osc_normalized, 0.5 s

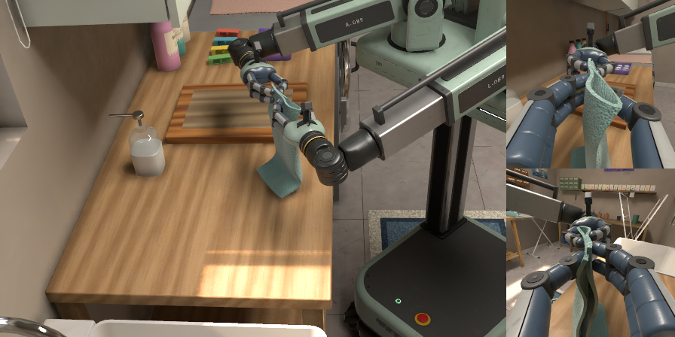R 494 -239 218, 34 94 3, 93 -34 13, 2, tips 0 -12 147, 12 8 148, -12 7 148. L 513 -175 218, -32 -95 0, -94 32 -13, 3, tips 0 12 146, 12 -7 148, -12 -8 147. Camera 1302 800 1051, -45 -64 -62, -77 63 -9

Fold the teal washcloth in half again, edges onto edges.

[-0.185, 0.068, -0.263, 0.010, 0.015, -0.040, 1.00, 0.000, 0.000, 0.000, 0.000, 0.000, 0.000, 0.000, 0.000, 0.000, -0.189, 0.067, -0.260, 0.005, 0.006, -0.023, 1.00, 0.000, 0.000, 0.000, 0.000, 0.000, 0.000, 0.000, 0.000, 0.000]
